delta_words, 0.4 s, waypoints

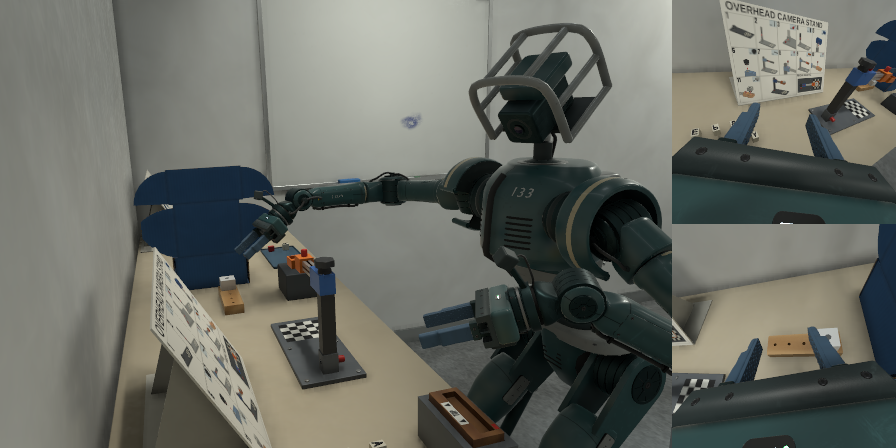R -258 382 1413, -70 59 -40, -47 5 88, 65. L 128 332 755, -93 30 23, 24 0 97, 65. Base. Camera 526, -1 22 98, 100 3 0

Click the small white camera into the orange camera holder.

R left 19 down 23 away 42 tipaway 4 cw 10 tipright 3 L right 0 B500500500
